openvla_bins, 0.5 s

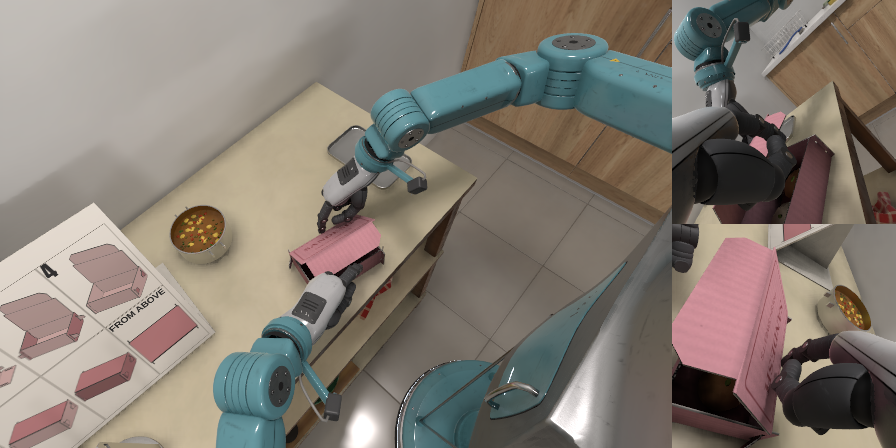R 30 -19 732, 18 47 86, -96 26 6, 0, tips 33 78 94, 30 109 122, 5 40 64. L 1 125 623, 19 21 96, -37 92 -12, 0, tips 33 -78 95, 29 -110 121, 6 -41 64. Base. Camera 1511, -5 -51 -86

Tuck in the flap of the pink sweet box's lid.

128 128 128 128 128 128 0 128 128 128 127 129 128 128 128 128 128 126 126 128 128 128 0 128 128 128 128 128 128 128 128 128 128 128 128
